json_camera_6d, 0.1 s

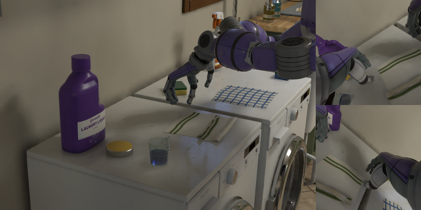R 150 -77 1857, 2 94 34, -92 -11 37, 31, tips 15 24 124, 21 70 125, 4 70 126, -12 70 121. L 78 -18 1692, 2 94 34, 92 11 -37, 31, tips 15 -24 124, 21 -70 125, 4 -70 125, -12 -70 122. Camera 1545, 1 -94 -35
{"right": {"position": [0.150, -0.077, 1.857], "rotation": [-0.382, 0.318, -0.868, -0.924, -0.112, 0.365], "gripper": 0.031, "thumb": [0.015, 0.024, 0.124], "index": [0.021, 0.070, 0.125], "middle": [0.004, 0.070, 0.126], "ring": [-0.012, 0.070, 0.121]}, "left": {"position": [0.078, -0.018, 1.692], "rotation": [0.387, -0.321, 0.865, 0.922, 0.114, -0.370], "gripper": 0.031, "thumb": [0.015, -0.024, 0.124], "index": [0.021, -0.070, 0.125], "middle": [0.004, -0.070, 0.125], "ring": [-0.012, -0.070, 0.122]}}

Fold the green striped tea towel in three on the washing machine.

{"right": {"position": [0.151, -0.056, 1.866], "rotation": [-0.382, 0.320, -0.867, -0.924, -0.104, 0.369], "gripper": 0.032, "thumb": [0.015, 0.023, 0.124], "index": [0.021, 0.071, 0.125], "middle": [0.004, 0.071, 0.125], "ring": [-0.012, 0.071, 0.121]}, "left": {"position": [0.078, 0.005, 1.700], "rotation": [0.386, -0.322, 0.864, 0.922, 0.106, -0.373], "gripper": 0.031, "thumb": [0.015, -0.023, 0.124], "index": [0.021, -0.070, 0.125], "middle": [0.004, -0.070, 0.125], "ring": [-0.012, -0.070, 0.122]}}
